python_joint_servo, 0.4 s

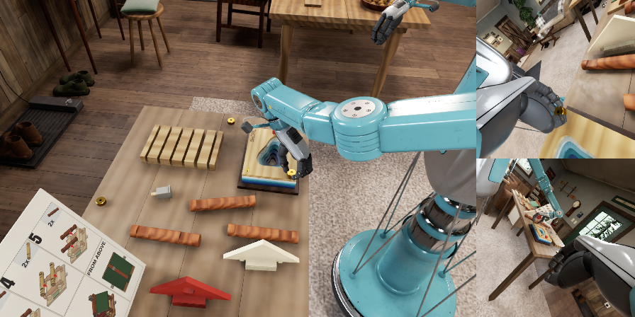R joints -33 64 39 103 123 -70 -73, 340 -413 203, 16 30 -94, 47 81 34, 12, tips 16 33 125, 21 60 126, 4 60 125. L joints 74 14 -90 51 92 -108 -157, 460 183 73, 0 0 -100, 96 -28 0, 15, tips 16 -33 123, 24 -62 125, 5 -63 124. Torso joints 359. Base. Camera 354 795 748, 27 -64 -72, -92 -40 1
right.servo_j([-0.584, 1.109, 0.677, 1.802, 2.145, -1.216, -1.275])
right.gripper.move(0.012)
right.move_thumb(0.016, 0.033, 0.125)
right.move_index(0.021, 0.060, 0.126)
right.move_middle(0.004, 0.060, 0.125)
left.servo_j([1.299, 0.244, -1.574, 0.896, 1.598, -1.879, -2.740])
left.gripper.move(0.015)
left.move_thumb(0.016, -0.033, 0.123)
left.move_index(0.024, -0.062, 0.125)
left.move_middle(0.005, -0.063, 0.124)
torso.move(0.359)
base.move(0.000, 0.000, 0.000)

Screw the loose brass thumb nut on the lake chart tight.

right.servo_j([-0.584, 1.108, 0.674, 1.803, 2.144, -1.214, -1.276])
right.gripper.move(0.011)
right.move_thumb(0.016, 0.034, 0.124)
right.move_index(0.021, 0.061, 0.126)
right.move_middle(0.004, 0.060, 0.126)
left.servo_j([1.234, 0.357, -1.421, 0.929, 1.729, -1.765, -2.286])
left.gripper.move(0.020)
left.move_thumb(0.016, -0.030, 0.123)
left.move_index(0.024, -0.065, 0.125)
left.move_middle(0.005, -0.067, 0.124)
torso.move(0.360)
